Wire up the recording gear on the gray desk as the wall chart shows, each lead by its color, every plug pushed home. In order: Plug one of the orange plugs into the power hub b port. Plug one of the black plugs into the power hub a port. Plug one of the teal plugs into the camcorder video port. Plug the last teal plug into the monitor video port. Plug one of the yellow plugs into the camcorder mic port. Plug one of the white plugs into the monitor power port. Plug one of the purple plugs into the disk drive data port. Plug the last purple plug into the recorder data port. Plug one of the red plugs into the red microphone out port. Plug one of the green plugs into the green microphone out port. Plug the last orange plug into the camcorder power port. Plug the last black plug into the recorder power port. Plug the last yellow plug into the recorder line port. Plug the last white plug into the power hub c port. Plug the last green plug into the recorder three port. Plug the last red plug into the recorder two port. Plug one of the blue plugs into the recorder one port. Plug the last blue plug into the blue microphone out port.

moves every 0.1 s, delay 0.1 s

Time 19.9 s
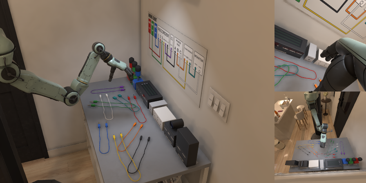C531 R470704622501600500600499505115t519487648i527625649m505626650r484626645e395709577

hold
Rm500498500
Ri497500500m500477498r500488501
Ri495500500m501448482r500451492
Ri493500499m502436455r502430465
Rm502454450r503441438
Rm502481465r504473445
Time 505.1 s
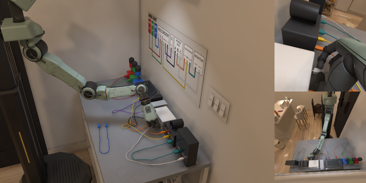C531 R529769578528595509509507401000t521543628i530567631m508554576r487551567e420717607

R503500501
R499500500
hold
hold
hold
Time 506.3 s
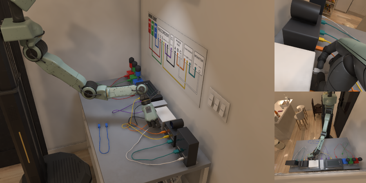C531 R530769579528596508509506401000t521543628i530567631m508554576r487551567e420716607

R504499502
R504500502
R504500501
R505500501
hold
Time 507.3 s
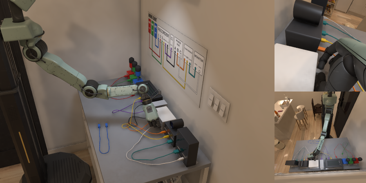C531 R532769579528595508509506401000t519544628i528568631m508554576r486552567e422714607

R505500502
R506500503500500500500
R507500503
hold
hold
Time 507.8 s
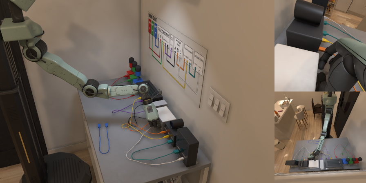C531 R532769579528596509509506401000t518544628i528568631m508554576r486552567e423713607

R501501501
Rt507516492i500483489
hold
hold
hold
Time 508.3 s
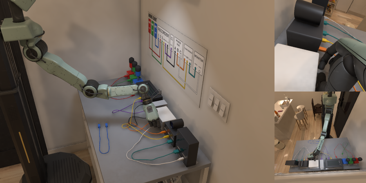C531 R532769579529595509509506401000t519544628i526568631m508554576r486552567e422714607

hold
R501500501
R500500501
R500500500
R499500500
hold
R498500499
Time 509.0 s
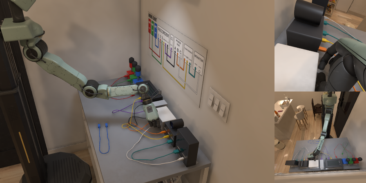C531 R532769579528595509510506401000t519543628i526568631m508554576r486552567e422714607

hold
hold
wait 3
Rt502508496i500491495
Rt499500500i500499500
Rt500499500i500501500
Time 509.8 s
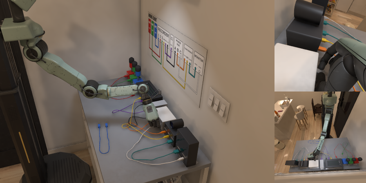C531 R532769579528596509510506401000t520543628i526568631m508554576r486552567e422715607

hold
R499500500t500499499i500501499
hold
Rt500495500i500505500m500500501r500500501
Rt502490502i499510499m500499506r500498505
Rt502489501i498509499m500498509r501497508
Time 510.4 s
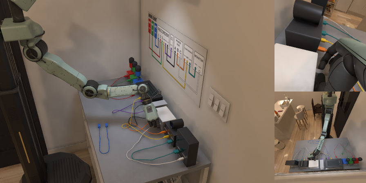C531 R531769579528596509509506401003t520540628i526571631m508554576r486552568e422715607

Rt503491500i498504499m500498509r501497508
Rm500500507r500499506
Rr500500504
Rt500499499r500500503
Rt500500499m500500501
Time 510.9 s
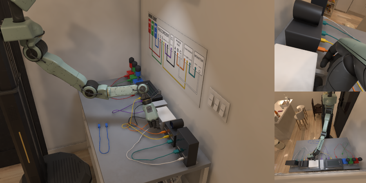C531 R531768579528596509509506401017t523529628i524579630m508552588r486548578e422715607

Rt500501499
Rt500502500
hold
Rt500502500
Rt499502500
hold
Rt499501501
Rt499501502
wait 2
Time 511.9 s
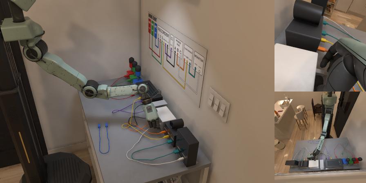C531 R531769579528596509509506401013t522533629i524579630m508552589r487548580e422715607

hold
R497496499t499500500
R494491499
R489483498
R484477498t501501499
R478480506500498499500
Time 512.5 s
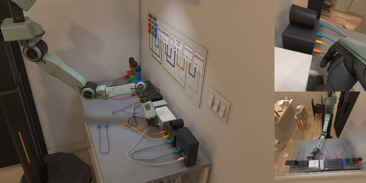C531 R527763578529595508509506401013t521534629i524579630m508552589r487548580e419717607

R474485516500495499500
R471490524499493499500
R470492529499492498500
R469494530499492498500
R469495530500493498500
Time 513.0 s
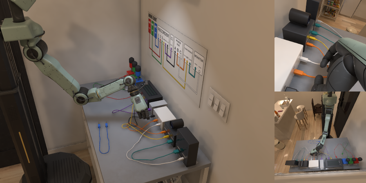C531 R514756588531595510519504402012t522534628i524579630m508552589r487548580e405730610

R472497532500495498500
R477499536500496499500
R482501539500498499500
R485503542500500499500
R486504543500501499500
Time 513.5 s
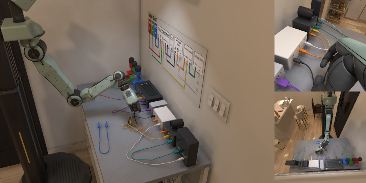C531 R499755609534593512527502404012t522534628i524579630m508552589r487548580e391738617

R487503542500502499500
R486503541500502499500
R486503541500501499500
R487503541500501499500
R486503541500501499500
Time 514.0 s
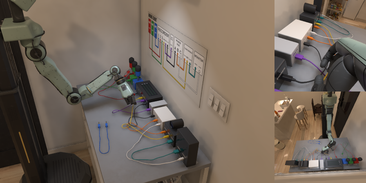C531 R492756630537592510524501403012t522534628i524579630m508552589r487548580e386739625

R487503540501501499500
R487504540501501499500
R487503541500501499500
R486503541500501499500
R486503541500501499500
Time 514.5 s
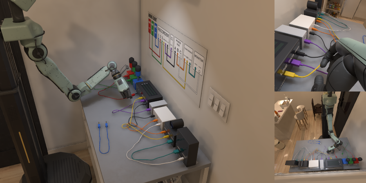C531 R484758655540591508521500402012t522534628i524579630m508552589r487548580e384738634

R486504541500501499500
R487504540500503500500
R488504541501505500500
R488505541501506501500
R487506541500507501500
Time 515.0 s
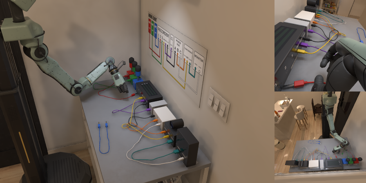C531 R478760676542591506516499401012t522534628i524579630m508552589r487548580e384734646

R487506541500507501500
R487506541501506501500
R487506539501506501500
R488506535501507502500
R492508525500509503500
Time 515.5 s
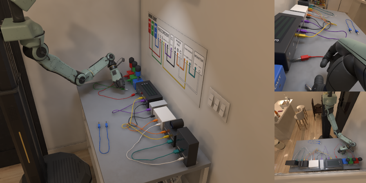C531 R470764700542591499501499400012t522534628i524579630m508552589r487548580e388724662

R496509515500512504500
R497509510500512504500
R498507506500510504500
R498507505500509503500
R498506504500507503500
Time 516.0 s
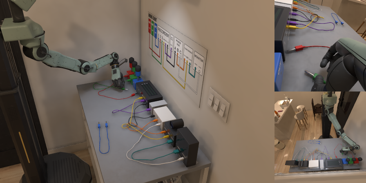C531 R467769707535593490480497402012t522534628i524579630m508552589r487548580e396707675

R499504502500505502500
R500502501501503501500
hold
hold
hold
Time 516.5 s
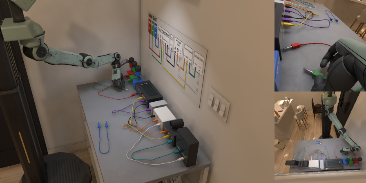C531 R466771708532594488473497404012t522534628i524579630m508552589r487548580e400697680

hold
hold
R499501499
R499503499499501499500
R499504499499502498500
R499504500
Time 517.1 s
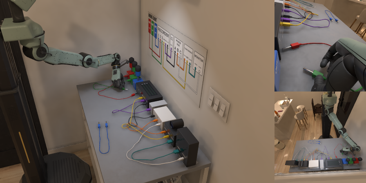C531 R466771707533594487473497404012t522534628i524579630m508552589r487548580e401696681

R499506500
R500505500
R499505499
R499504499
hold
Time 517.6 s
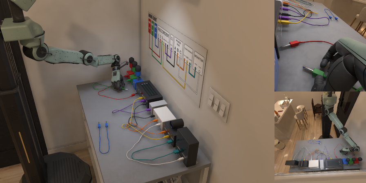C531 R466775707534593487471497404012t522534628i524579630m508552589r487548580e402692682

hold
R500500500
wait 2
Rt500502500i500498500
Rt500504500i500495500
hold
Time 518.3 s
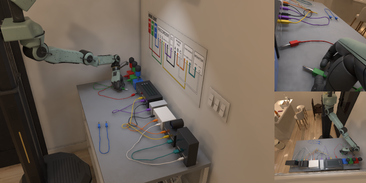C531 R466775707534593487471497404012t522535628i524578630m508552589r487548580e402691683

Rt500503500i501495500
Ri501495500
hold
Rt500502500i500495500
Rt500500499i500499499
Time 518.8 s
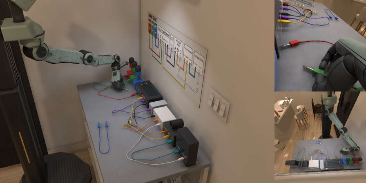C531 R466775707534593487471497404004t523539628i525571630m508552589r487548580e402691683

R500501500t501506496i501494496m500500498r500501498
R500502500t501513493i502489493m500500496r500500496
Rt502515493i503487493
R499501499t502516493i503485493m500500496r500500496
Rm500500496r500500497
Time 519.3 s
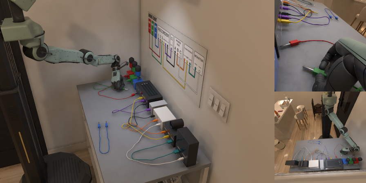C531 R466775707534593487472497404002t522540628i525569629m508552586r487548577e402690683

Rt502516493m500500496r500500497
Rt502516492m500500496r500501497
hold
R500502499m500500496r500501497
hold
